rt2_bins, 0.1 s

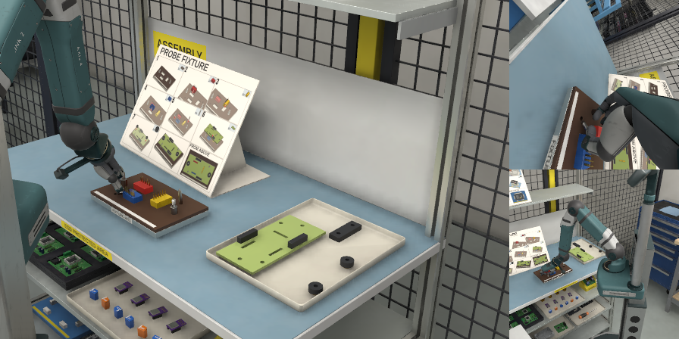R 516 -151 892, 11 -44 -89, 97 25 0, 6, tips 18 32 107, 18 62 108, 6 44 74. Base. Camera -906 -447 1608, 91 -1 -42, 0 -100 1

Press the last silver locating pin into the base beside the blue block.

0 128 128 126 128 128 128 240 128 128 128 128 128 128 128 128 128 128 128 128
